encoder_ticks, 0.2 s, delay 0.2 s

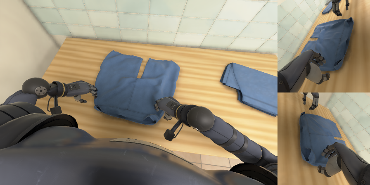R joints 18 40 -58 144 -157 78 -155, 294 -53 878, 0 0 -100, 64 77 0, 36, tips 15 21 124, 21 72 125, 4 72 125, -12 72 122, -28 75 109. L joints -50 44 33 138 71 -61 -31, 278 320 877, 0 0 -100, -75 66 0, 36, tips 15 -21 124, 21 -72 126, 4 -72 125, -12 -73 122, -28 -75 109. Torso joints 720. Base. Head 14 63. Camera 111 16 1411, 44 11 -89, 25 -97 0
2251,2507,1383,3682,258,2938,286,36,15,21,124,21,72,125,4,72,125,-12,72,122,-28,75,109,1475,2554,2428,3614,2858,1353,1695,36,15,-21,124,21,-72,126,4,-72,125,-12,-73,122,-28,-75,109,720,0,0,2048,2210,2765

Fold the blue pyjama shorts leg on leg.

2262,2504,1393,3686,273,2953,293,37,15,21,124,21,73,125,4,72,125,-12,72,121,-28,75,109,1483,2562,2462,3628,2875,1326,1726,36,15,-21,124,21,-72,126,4,-73,125,-12,-73,121,-27,-74,109,719,0,0,2048,2210,2765
